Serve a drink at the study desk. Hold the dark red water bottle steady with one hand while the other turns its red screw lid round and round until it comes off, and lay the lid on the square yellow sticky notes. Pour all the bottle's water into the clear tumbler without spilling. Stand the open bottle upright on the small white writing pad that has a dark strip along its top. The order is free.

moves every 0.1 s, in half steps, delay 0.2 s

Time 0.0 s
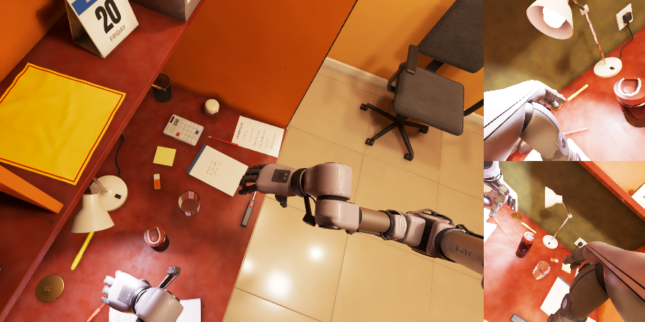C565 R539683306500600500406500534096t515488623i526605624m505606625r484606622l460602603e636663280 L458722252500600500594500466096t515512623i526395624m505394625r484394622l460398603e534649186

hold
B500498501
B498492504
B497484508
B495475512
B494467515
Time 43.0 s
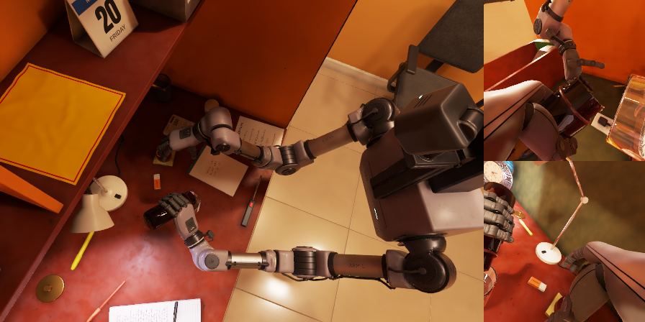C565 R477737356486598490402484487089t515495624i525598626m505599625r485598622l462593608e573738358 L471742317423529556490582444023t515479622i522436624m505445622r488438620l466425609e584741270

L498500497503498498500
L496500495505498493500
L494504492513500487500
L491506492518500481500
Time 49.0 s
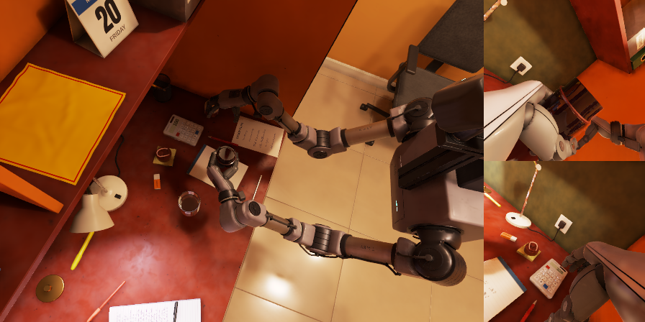C565 R514737400484598494402484512089t515495624i525598626m505599625r485598622l462593608e608738377 L518720355537504593593505463023t515478622i522436624m505445622r488438620l466425609e601745288

hold
hold
L504508505500502500500
L506520511
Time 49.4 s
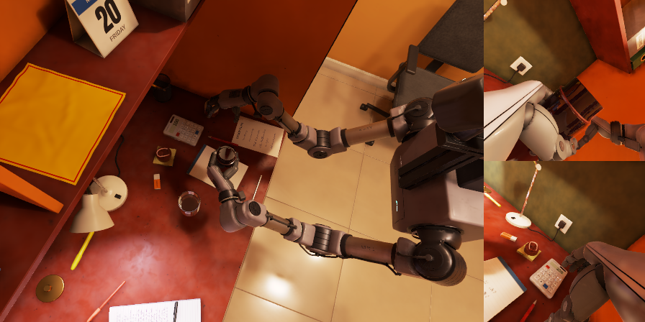C565 R514737400484598494402484512089t515495624i525598626m505599625r485598622l462593608e608738377 L518720355537504593593505463023t515478622i522436624m505445622r488438620l466425609e601745288

L511538520497506500500
L515554529497508500500
L519566536497510500500
L519570536497510500500
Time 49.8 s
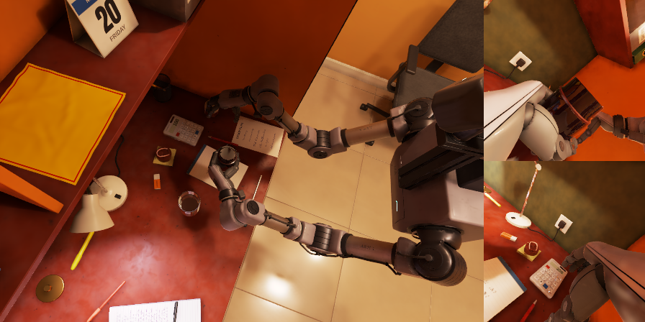C565 R514737399484598494402484512089t515495624i525598626m505599625r485598622l462593608e608738377 L521727358541505591591505459023t515478622i522436624m505445622r488438620l466425609e602745290

L515564529497508500500
L509560521
L504554512498502501500
L502546506498502501500
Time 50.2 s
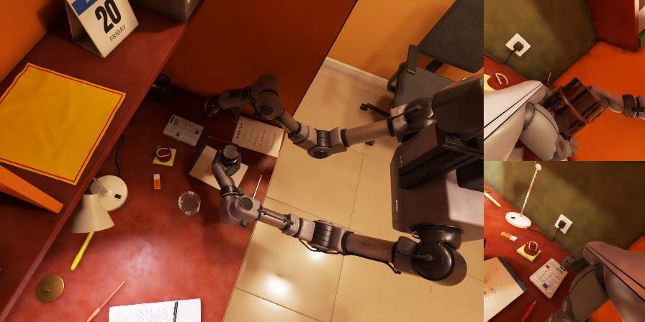C565 R514737400484598494402484512089t515495624i525598626m505599625r485598622l462593608e608738377 L524741365546506589589504454023t515478622i522436624m505445622r488438620l466425609e603745292

L501536502
L500534500
L500530500
L499524498
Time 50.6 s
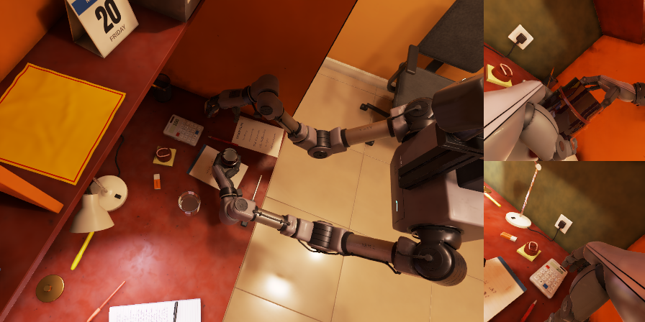C565 R514737399484598494402484512089t515495624i525598626m505599625r485598622l462593608e608738377 L525750366547506588588504453023t515478622i522436624m505445622r488438620l466425609e603745291

L499512498
hold
L502504499
hold
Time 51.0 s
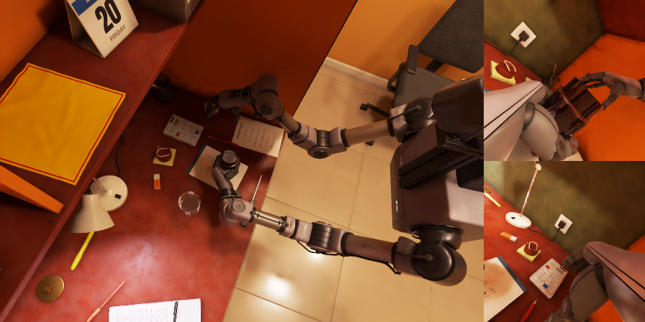C565 R514737400484598494402484512089t515495624i525598626m505599625r485598622l462593608e608738377 L524752366547506588588504453023t516478622i522436624m505445622r488438620l466425609e602745291

hold
Lt503467490i498519494r500502500l500503500
Lt501485497i499510498m500502500r500501500l500501500
Lt499500500i500501500m500499500r500500499l500499500
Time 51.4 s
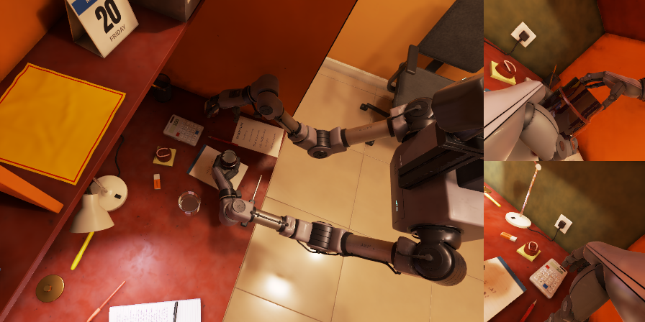C565 R514737400484598494402484512089t515495624i525598626m505599625r485598622l462593608e608738377 L524753366547507588588504453023t516478622i522436624m505445622r488438620l466425609e602745291

Lt499500500i500499500r500499500
Lt500499500l500499500
Lm500499500r500498500l500499500
Lt500499500i500499500m500498500r500498500l500498500
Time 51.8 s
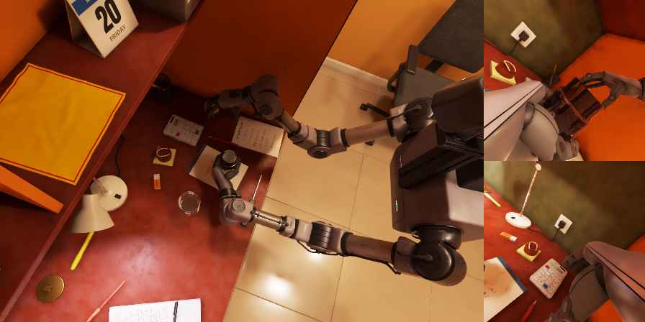C565 R514737400484598494402484512089t515495624i525598626m505599625r485598622l462593608e608738377 L524753366547507588588504453029t516482622i522433625m505443622r488437621l466424609e602745291

Lt499504500i501494500m500492500r499493500l499496500
Lt499509501i501488500m500483502r499488501l499493500
Lt499514501i502483500m500479502r499487501l498491500
Lt500512501i501486500m500481502r499485501l498491500
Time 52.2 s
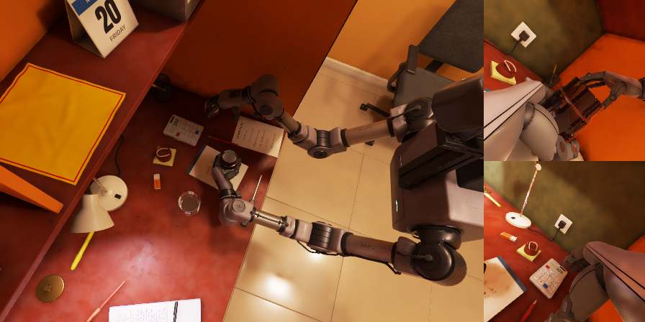C565 R514737400484598494402484512089t515495624i525598626m505599625r485598622l462593608e608738377 L525753365547507588588504453041t515486623i523426625m505434623r487429621l465419609e602745290

Lt500510501i501489501m500484501r499486500l498492499
Lt500509501i501491501m500486501r499486500l498493498
Lt500510500i501491500m500488500r499488500l498492497
Lt500510499i501491500m500489500r499489500l498492496
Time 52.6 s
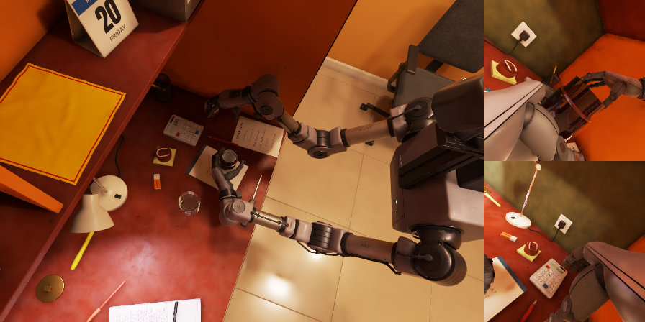C565 R514737400484598494402484512089t515495624i525598626m505599625r485598622l462593608e608738377 L525753365547507588588504453077t515502624i525409626m505411625r485410622l462407608e602745290

Lt500507499i501491500m500489500r499491500l498493496
Lt500504499m500490500r499492500
Li500495499r499494500
hold
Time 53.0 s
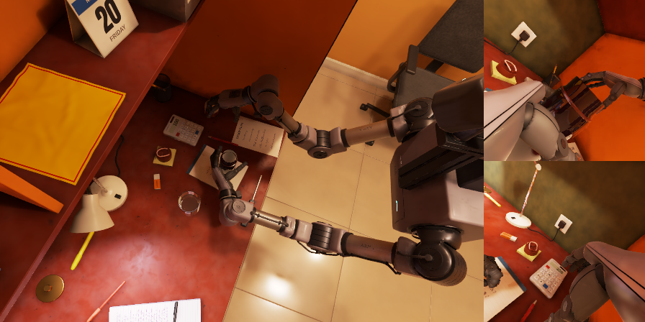C565 R514737400484598494402484512089t515495624i525598626m505599625r485598622l462593608e608738377 L525753365547507588588504453096t515512623i526397625m505396626r484397622l461402605e602745290

hold
hold
L498496494
L492492486
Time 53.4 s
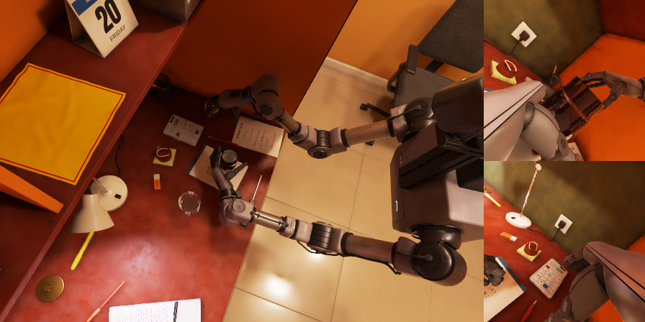C565 R514737400484598494402484512089t515495624i525598626m505599625r485598622l462593608e608738377 L525753365547507588588504453096t515512623i526395624m505394625r484393622l461401605e602745290

L485486471
L478478456
L473472447
L468466444
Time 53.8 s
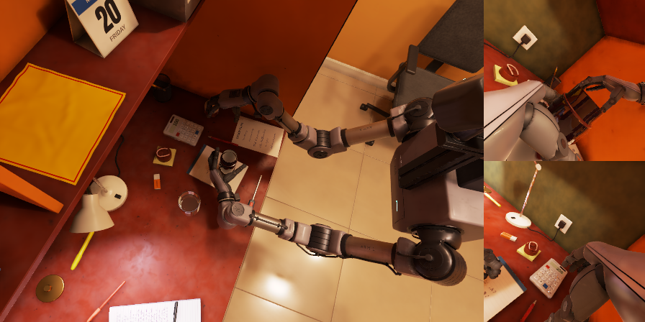C565 R514737400484598494402484512089t515495624i525598626m505599625r485598622l462593608e608738377 L522750360547507588588504453096t515512623i526395624m505394625r484393622l461401605e600745287

L467460442
L469452438
L471440444
L470430450
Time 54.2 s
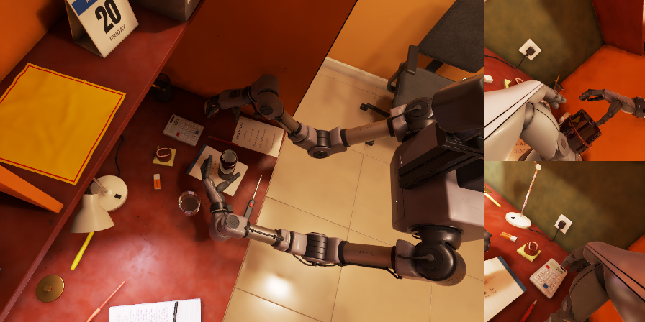C565 R514737400484598494402484512089t515495624i525598626m505599625r485598622l462593608e608738377 L515742348546507588588504453096t515512623i526395624m505393625r484393622l461401605e595742279

L474428457
L480436465
L486452473
L491468479
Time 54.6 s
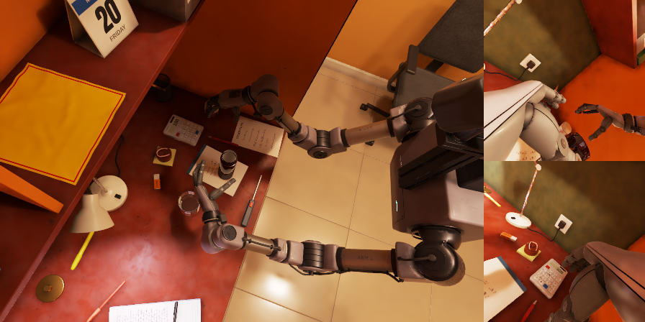C565 R514737399484598494402484512089t515495624i525598626m505599625r485598622l462593608e608738377 L509727338547507588588504453096t515512623i526395624m505393625r484393622l461401605e589738272

L494484487
hold
L500500500
hold
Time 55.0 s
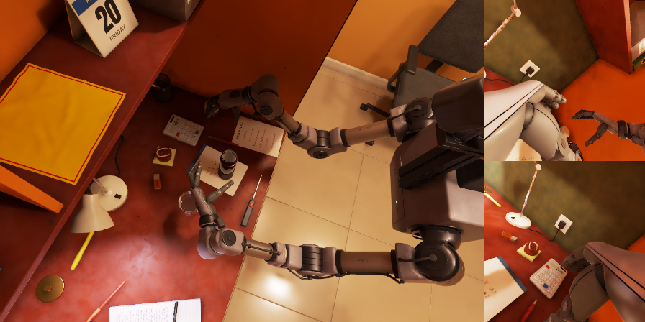C565 R514737399484598494402484512089t515495624i525598626m505599625r485598622l462593608e608738377 L508723335547507588588504453096t515512623i526395624m505393625r484393622l461401605e587737270

hold
hold
hold
hold
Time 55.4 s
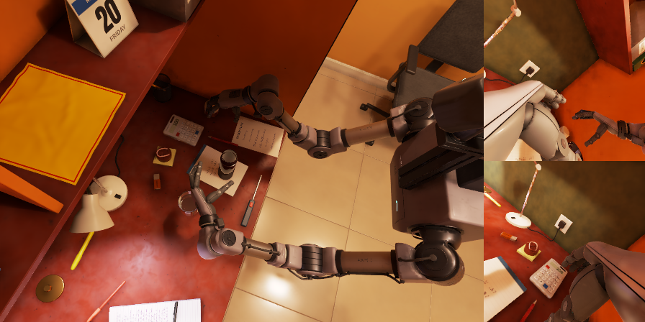C565 R514737400484598494402484512089t515495624i525598626m505599625r485598622l462593608e608738377 L508723335547507588588504453096t515512623i526395624m505393625r484393622l461401605e587737270

hold
hold
hold
hold
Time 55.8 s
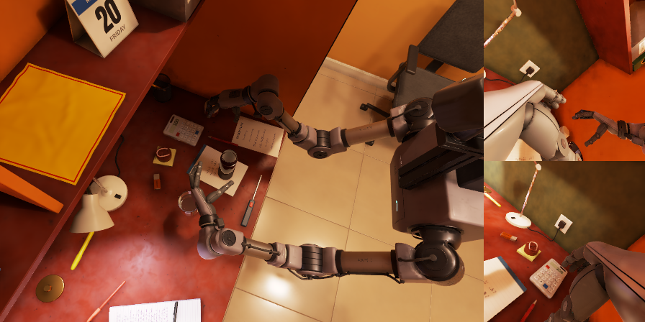C565 R514737400484598494402484512089t515495624i525598626m505599625r485598622l462593608e608738377 L508723335547507588588504453096t515512623i526395624m505393625r484393622l461401605e587737270

hold
hold
hold
hold
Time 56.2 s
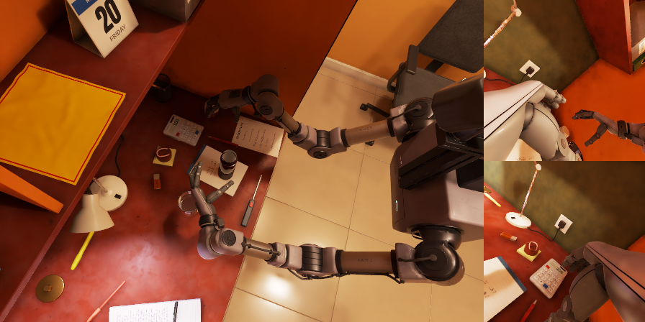C565 R514737400484598494402484512089t515495624i525598626m505599625r485598622l462593608e608738377 L508723335547507588588504453096t515512623i526395624m505393625r484393622l461401605e587737270

hold
hold
hold
hold
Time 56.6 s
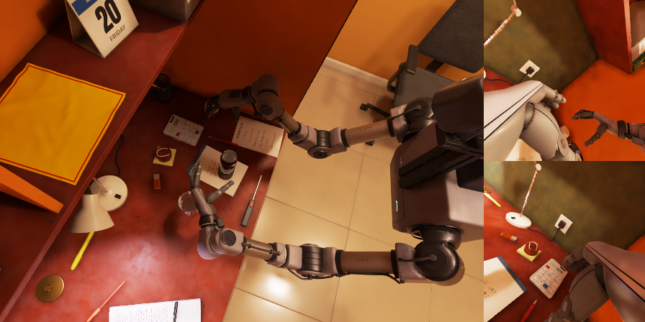C565 R514737400484598494402484512089t515495624i525598626m505599625r485598622l462593608e608738377 L508723335547507588588504453096t515512623i526395624m505393625r484393622l461401605e587737270

done
